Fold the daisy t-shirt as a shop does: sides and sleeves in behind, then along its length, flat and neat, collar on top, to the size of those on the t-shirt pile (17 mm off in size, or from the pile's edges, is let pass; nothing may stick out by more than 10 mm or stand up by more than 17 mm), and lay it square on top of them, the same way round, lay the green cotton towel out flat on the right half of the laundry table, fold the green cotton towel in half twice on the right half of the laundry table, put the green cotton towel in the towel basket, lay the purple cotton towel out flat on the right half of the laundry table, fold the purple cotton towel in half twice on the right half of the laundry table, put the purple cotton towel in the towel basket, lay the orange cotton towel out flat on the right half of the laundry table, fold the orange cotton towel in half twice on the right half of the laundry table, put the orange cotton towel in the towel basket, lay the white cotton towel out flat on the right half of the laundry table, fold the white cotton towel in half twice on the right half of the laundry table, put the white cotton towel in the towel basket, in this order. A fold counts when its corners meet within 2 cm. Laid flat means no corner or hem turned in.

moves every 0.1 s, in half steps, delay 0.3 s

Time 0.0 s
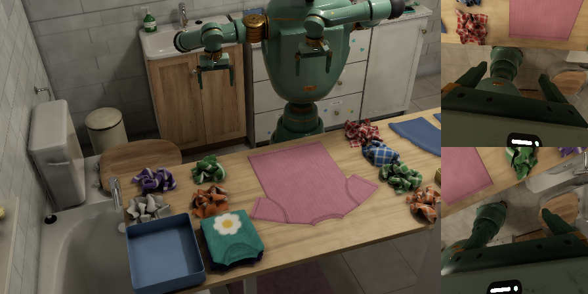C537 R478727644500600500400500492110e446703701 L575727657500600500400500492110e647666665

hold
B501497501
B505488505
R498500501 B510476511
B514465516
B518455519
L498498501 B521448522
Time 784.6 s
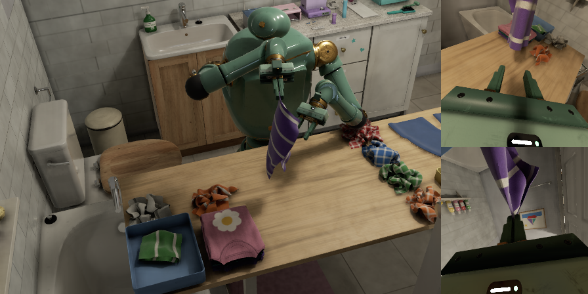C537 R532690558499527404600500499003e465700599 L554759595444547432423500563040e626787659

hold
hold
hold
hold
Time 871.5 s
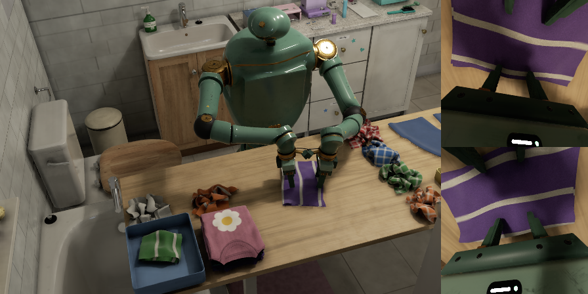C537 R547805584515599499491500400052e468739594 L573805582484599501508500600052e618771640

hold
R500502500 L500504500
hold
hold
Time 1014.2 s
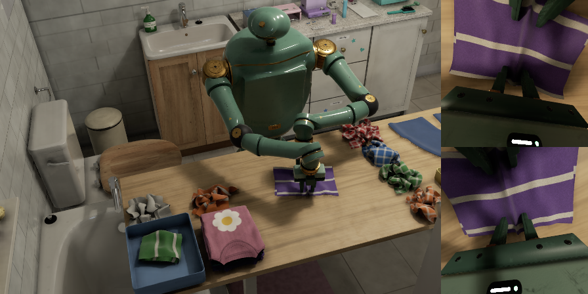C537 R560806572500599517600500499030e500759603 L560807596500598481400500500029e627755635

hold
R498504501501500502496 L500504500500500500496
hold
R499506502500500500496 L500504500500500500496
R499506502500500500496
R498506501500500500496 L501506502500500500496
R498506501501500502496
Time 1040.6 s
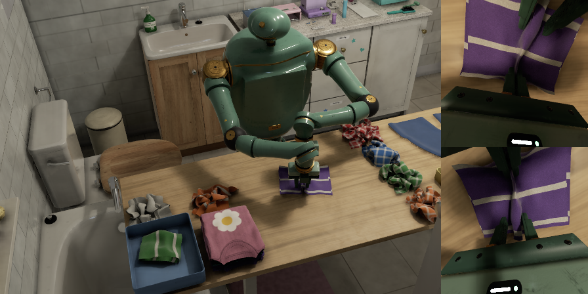C537 R556804576501597524600500494030e495761602 L560805597499598481400500505003e627755635

hold
R500498500500500500497
hold
R501498502500500500497
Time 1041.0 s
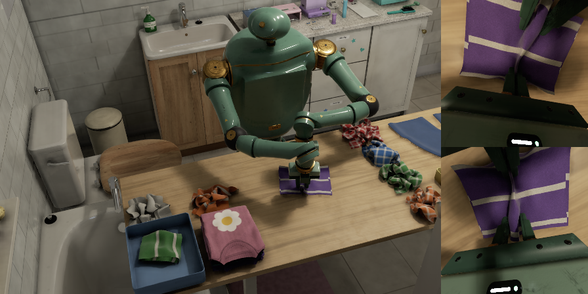C537 R556804576501597525600500494024e495761602 L560805597499598481400500505003e628755635

hold
R501500502500500500497
hold
hold
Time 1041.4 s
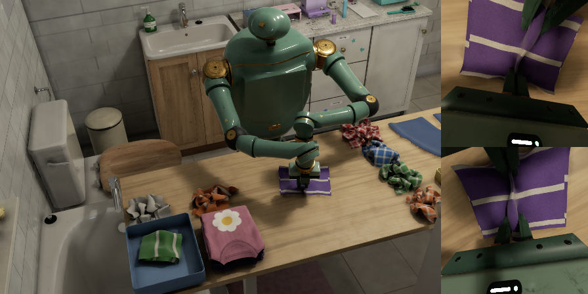C537 R556804576501597525600500494018e495760602 L560805597499598481400500505003e628755635

R498498501
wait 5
R500500500499500502500
R499500498499500504500
R499500496498500507500
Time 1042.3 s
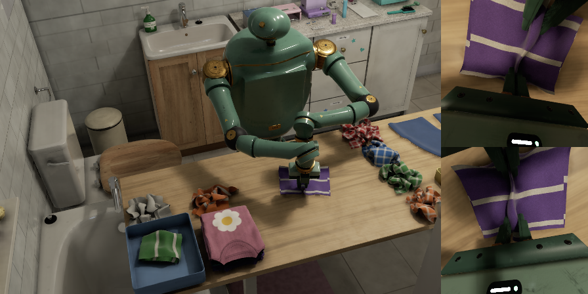C537 R556804576501597525600500494016e495760602 L560805597499598481400500505003e628755635

R499498496498500507500
R499498496496500507500
R496498495496500509500
R498498494496498509500
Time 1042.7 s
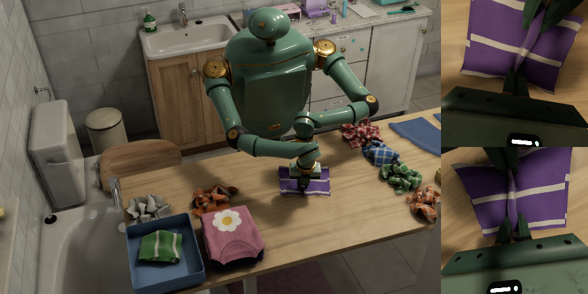C537 R556805575498597524600504494016e497759602 L560805597499598481400500505003e628755635

R499498496496498509500
R498500494496500509500
R498500492496500507500
R500498494497500505497
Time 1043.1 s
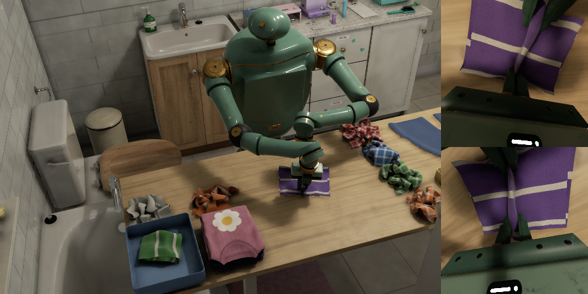C537 R556804574491597522599510494016e499757602 L560805597499598481400500505003e627755635

R501498496499500504496
hold
R500498500498500501497
hold
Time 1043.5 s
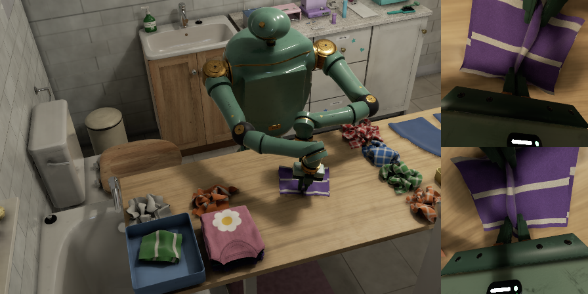C537 R556804573486597520599515494012e502756602 L560805597499598481400500505003e627755635

R499500502500500500497
hold
hold
hold
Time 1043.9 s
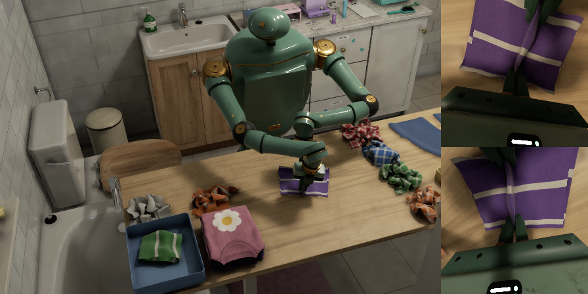C537 R556804573486597519599516494005e503755602 L560805597499598481400500505003e628755635

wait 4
R500494500499500498500 L498494501
R502488501499500496500 L498488501
R504482501500500494500 L499482502
R505476503500500492500 L501478502
R504474501500500492500 L500476500
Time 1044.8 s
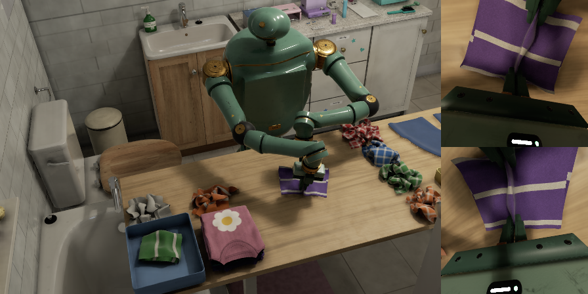C537 R556804573486597520599515494004e503755602 L560805597499598481400500505003e627755635

R506474500500500492500 L500476500
R506476498500500492500 L500476500
R506476498500500492500 L502476501
R506476500500500492500 L501476502
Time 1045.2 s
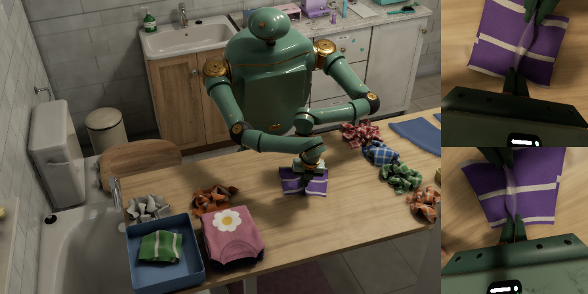C537 R557798573493598519599509494004e500754600 L560800597499598481400500506003e628751634

R506476500500500492500 L500478500
R504480499500500494500 L498482501
R502486499500500494500 L498488501
L498492501
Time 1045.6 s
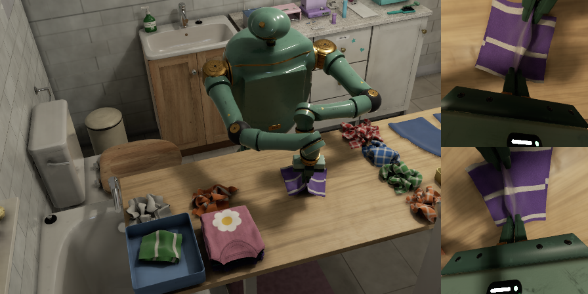C537 R559794573498598519600504494004e499753600 L560795597499598481400500505003e628748633

hold
hold
hold
R501490502 L500490500
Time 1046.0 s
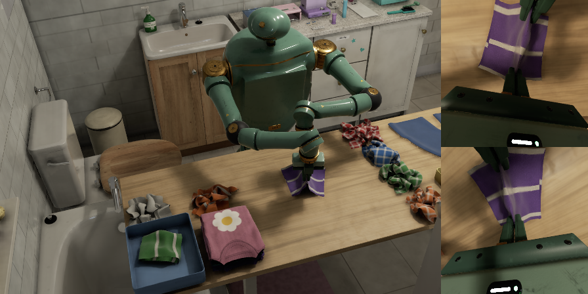C537 R559792573501598519600500494004e497752599 L560793597499598481400500505003e628746633

R501482502500502500500 L498480501500502500500
R498474501500504500500 L499470502500504500500
R499468502500504500500 L501464502500504500500e501482498
R497464503500504500500 L502462501500504500500
R496464501500506500500 L504460501500506500500
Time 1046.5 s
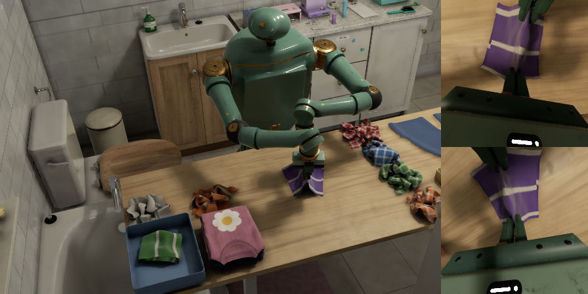C537 R559790573501598519600500493004e497751599 L560791597499598481400500506003e628744632

R494466500500514500500 L506460500500512500500
R493464498500520500500 L507460496501520498500
R492462494499524498500e485482492 L511460487501526498500
R490464488499528498500 L513460480499530498500
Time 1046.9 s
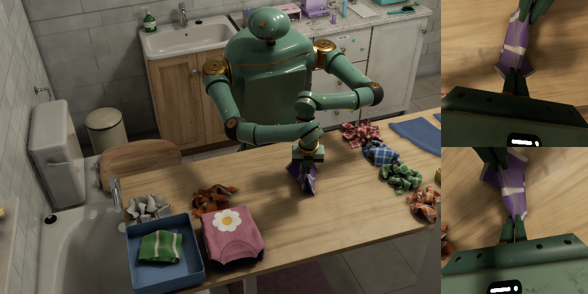C537 R558782573502598519599500488004e496746597 L561782597498598481401500511003e629740632

R491472482499530498500 L516466475499530498500
R493480481499532498500 L519474470499530498500
R491488484499532498500 L516486475499530498500
R492494488498530499500 L513496480498530499500e499522502
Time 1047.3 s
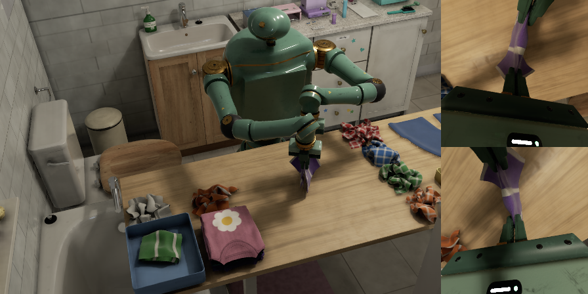C537 R557775571506598517595499470004e493742595 L563774594496598482405501530003e630736632

R495498491498530499500 L511500480498530499500
R495500489498530499500 L511500478498530499500
R494500487499530498500 L510500476497530497500
R496500487499530498500 L511500474498530499500
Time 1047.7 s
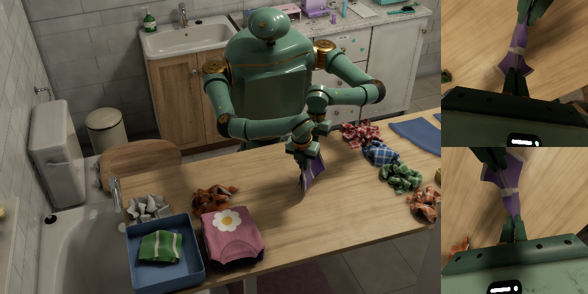C537 R555773567511598515586498449004e489740594 L566772588493598483414502551003e631737632

R496498487497530497500 L515500471498530499500
R496498485498530499500 L516500467498530499500
R495498483498530499500 L515500465498530499500
R495498481498530499500 L514498463498530499500e479516493
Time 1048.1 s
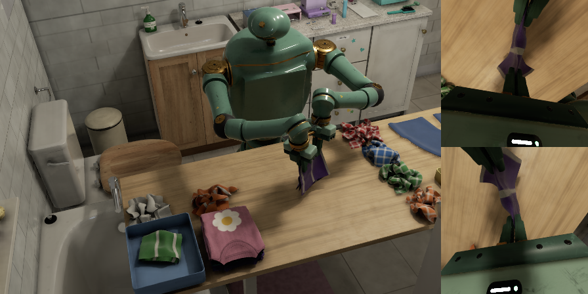C537 R554773564515598511572496431004e486740594 L569772583490598484427504569003e630741632

R495500483498530499500 L514498463497530497500
R495500483498530499500 L514500463497528497500
R496500487499524498500 L512500470498522499500
R496500493499516498500 L509500479498516499500
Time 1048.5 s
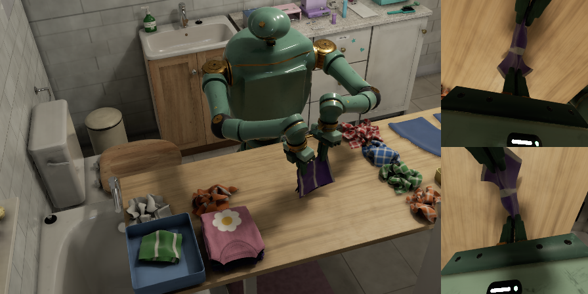C537 R553773560518598505555494417004e484740594 L572772575487598486445505583003e627744631

L503500489
R498500501500504500500
R500498500500502500500
L501498502500502500500
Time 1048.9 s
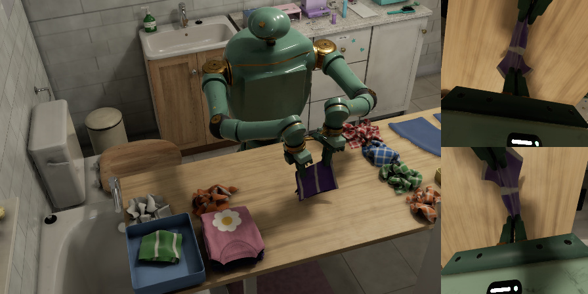C537 R552774558520598502542493409004e482740594 L574772569486598487458507591003e623745630

hold
R499500502 L499498502
hold
hold
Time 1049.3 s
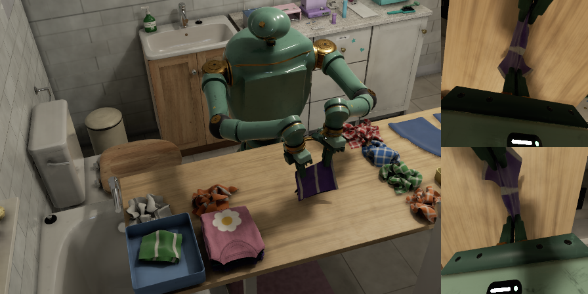C537 R552773557520598502541493409004e482740594 L575772568486598486459507591003e622745630

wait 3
R503500495495500497500 L503500495495500497500
R507502488488500495500 L505502488488500495500
R508504483481500493500 L506506484483500492500
R508506483478500489500e487532506 L508510483478500489500
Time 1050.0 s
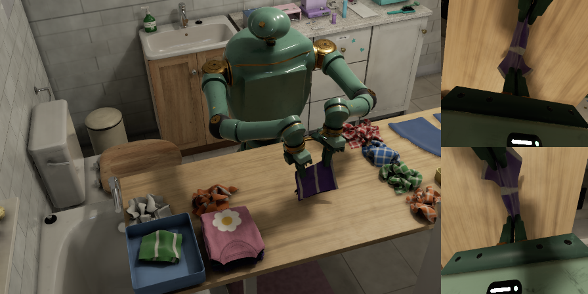C537 R552774558520598502541493409004e482740594 L574772569486598486459507591003e622745630

R506508486476500488500 L506510486476500490500
R506510490476500490500 L506512490476500490500
R503514495479500491500 L503516497478500489500
R501518502481500491500 L501520502481500491500
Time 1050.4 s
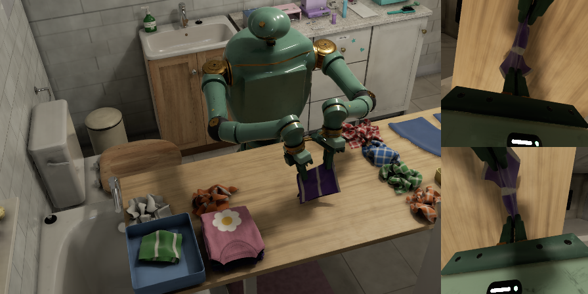C537 R554775554525596490540481411004e480744594 L576774565492597475459519589003e622748631

R496522507483500492500 L496524509483500492500
R494522514488500493500 L496524514486500494500e504536515
R491518521490500494500 L493520519490500494500
R489516526491500496500 L491518525493500496500
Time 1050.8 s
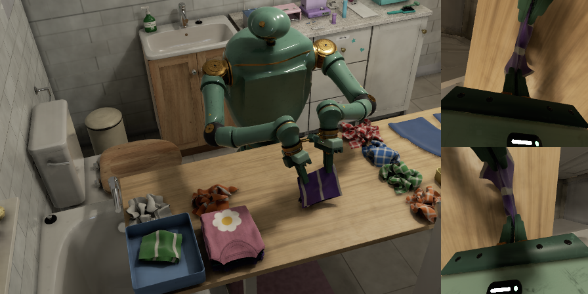C537 R554778553531592475539464415004e475751596 L576777564498592460461536585003e624754634

R487512527493500496500 L487512529493500498500
R487510529495500497500 L485508529493500498500
R487510529495500497500 L485508527495500497500
R489508526495500497500 L487506527495500497500
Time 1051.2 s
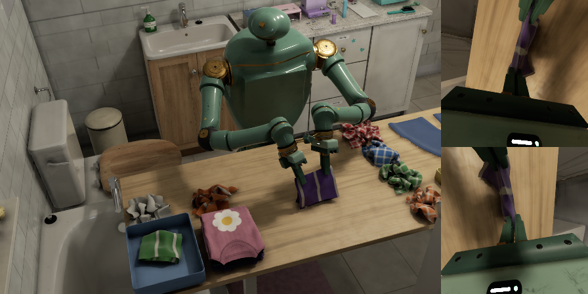C537 R553782557535588467537455418004e469757598 L575782568502588453463545581003e626761637

R487510529496500499500 L487508527495500497500
R488512530494500500500 L487510527495500497500
R487514529493500498500 L487512527495500497500
R489512526495500497500 L487512527495500497500
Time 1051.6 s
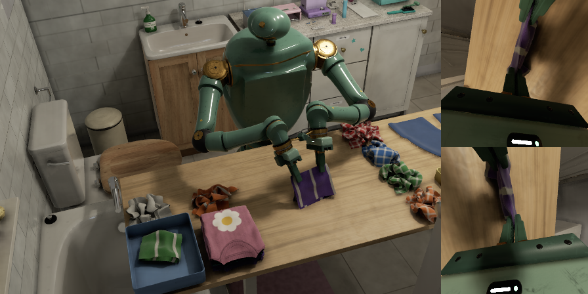C537 R550784563537586464536451420004e463760601 L572784573503586449463549579003e627763639

R489510520495500497500 L489510522495500497500
R494506514 L494508514
L498504507498500499500
hold
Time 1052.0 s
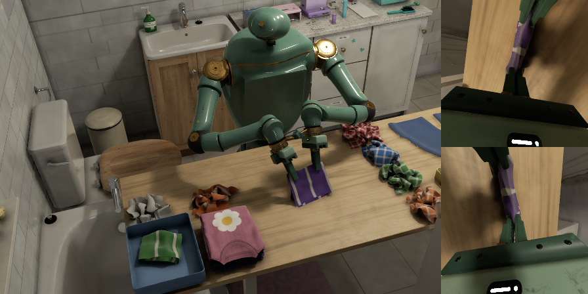C537 R547787568538584460535447422004e459763603 L569787579505584445464553577003e627766640

hold
hold
hold
R498502507498500499500 L498502507
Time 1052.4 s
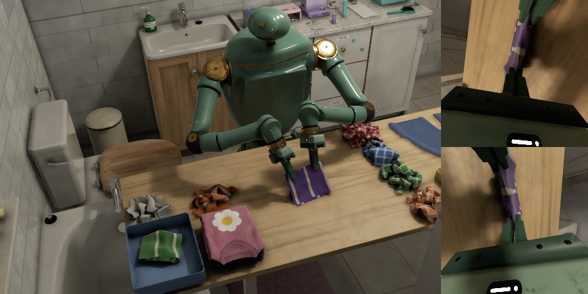C537 R547788570538583459535446423004e457764604 L568788581506582444465554576003e627767641

R496506514 L494506514
R491510519498500499500 L491510521498500499500
R489514522496500499500 L488512524497500497500
R491516525 L490514524497500497500
R491516525498500499500 L490516524496500499500
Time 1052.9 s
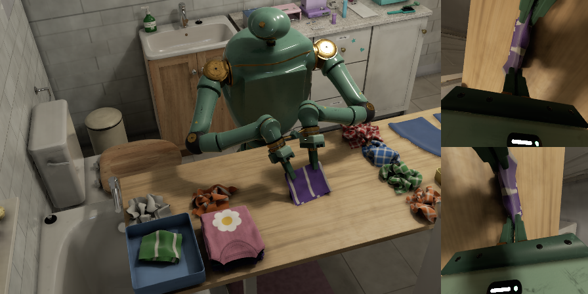C537 R546789571539582458534445424004e456765605 L568789582506582444465555576003e627768642

R490516524495500497500 L491516525496500499500
R490516524495500497500 L489516526495500497500
R488514524495500497500 L488516522495500497500
R488514524495500497500 L489518522495500497500
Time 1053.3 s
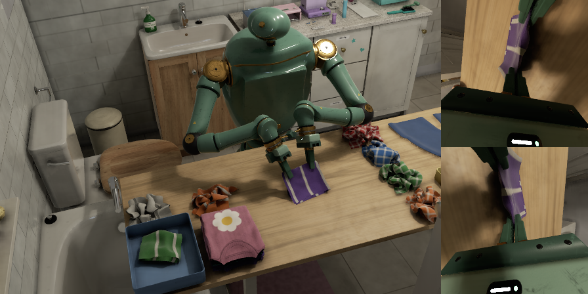C537 R544792576540581457534443425004e453768608 L566792587507581441466557575003e626770643

R489516522495500497500 L489518522495500497500
R491518521495500497500 L489516522495500497500
R491520521493500498500 L491518521495500497500
R489520520 L492520523495500497500
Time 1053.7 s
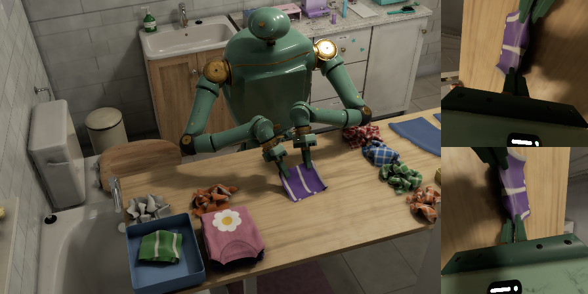C537 R542796581541578454533440427004e449771611 L564796592508578439467560572003e625774645

R489516520495500497500 L492518523495500497500
R489514522493500498500 L492518523495500497500
R493510521493500498500 L494514516495500497500
R496508516 L495510512496500499500
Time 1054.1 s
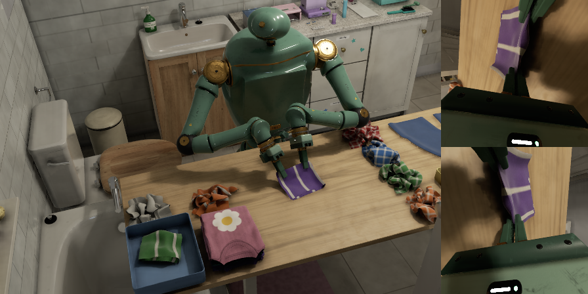C537 R540800585542576451532437429004e446774615 L562800596510576436468564570003e624777648

R498504507
hold
hold
R499500502498498499500 L501500502498500499500
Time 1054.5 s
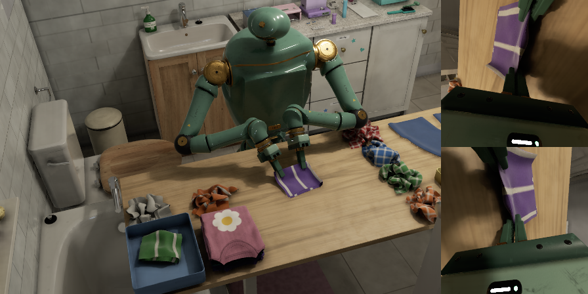C537 R538802589544573448531433432004e443776619 L560803600511573433469566568003e623780650

R497500503 L499500504
R497500505498498499500 L498502507498498499500
R498500507496498499500 L496502507495498497500
R498502507495498497500 L496502507495498497500
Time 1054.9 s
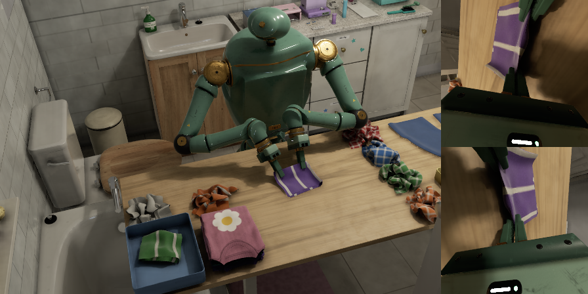C537 R538803590544573448531433433004e443776619 L560803600511573432469567567003e623780650

R497504505495498497500 L494502508495498497500
R497504505495498497500 L494504508
R498502507496498499500 L495504505495496497500
R497500505498498499500 L497502505
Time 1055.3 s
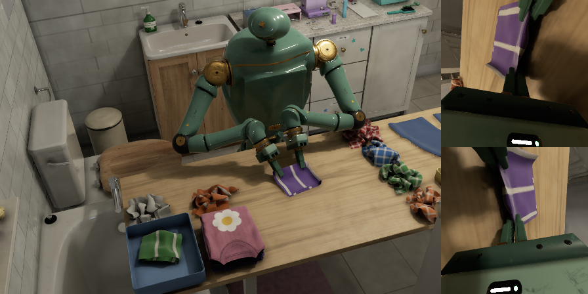C537 R537803591546571446531430435004e441777621 L559804602513571430469570565003e622782651

R499500502498498499500 L499500504
hold
R501500502
hold
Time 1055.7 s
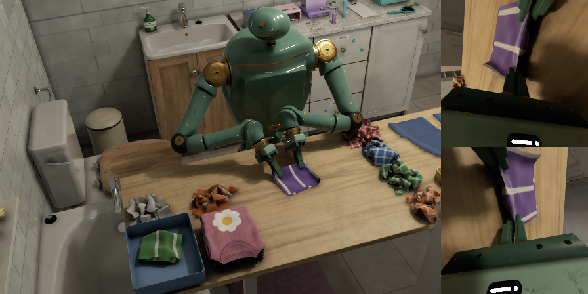C537 R537804592548569445531429437004e439777622 L559804603515569429469572562003e620784652

hold
R499496502502502501519 L499496502502502501521
R500492506505502503500 L498492507507506502500
R497488511507502502500 L496490509512510505500
R494490516509502504500 L494494514517514508500
R490492517510502506500 L493492519517514508500
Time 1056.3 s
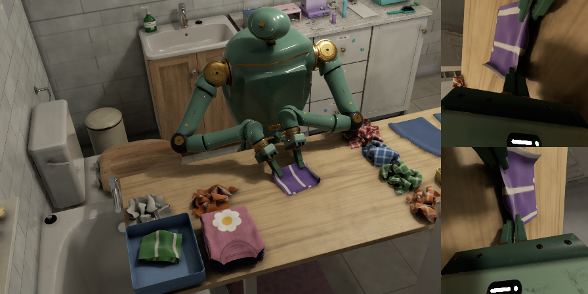C537 R537804592547569445531429437013e439777622 L558804603515569429469571563009e620784652

R489496520512500507500 L493494521519514507500
R488498522515500508500 L492494523519514507500
R488496524517500508500 L490492524518514505500
R491490525517500508500 L490490524520514505500e507484490
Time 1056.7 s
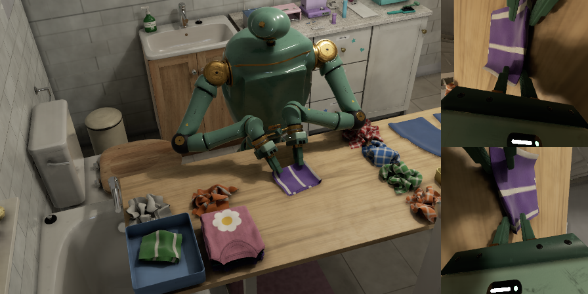C537 R536802595545573449532434432023e440776621 L557803606505577436472563573024e623782652

R492484523517500510500 L491488521520512505500
R494480514520500511500 L496482514521510507500
R497476505522500511500 L497476505521508507500
R502466499524500510500 L500466500522508504500
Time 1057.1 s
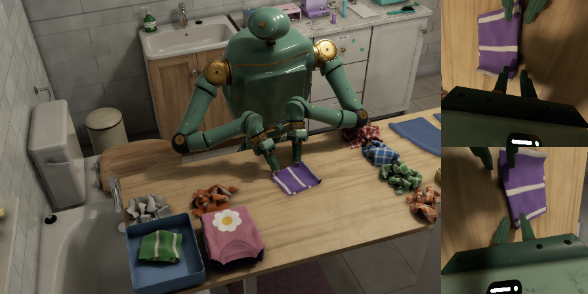C537 R533801600541581458535444425023e441774619 L556801611496585448478550583024e625780651

R504458499524500510500 L501460498519506503500
R501462498519500509500 L501462496516504504500
R499474498512500507500 L501472498511504503500
R500484500 L500484500506502500500
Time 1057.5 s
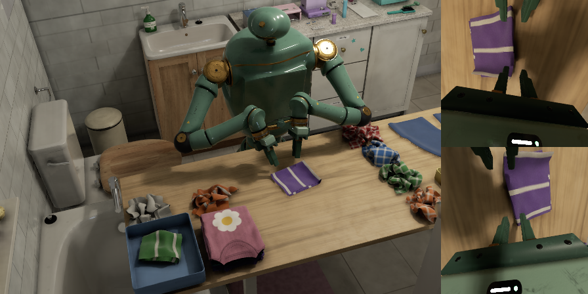C537 R533796601534589471539458418023e445768612 L555796612489592462482536592024e626774646

R501494502502500501500
hold
hold
hold
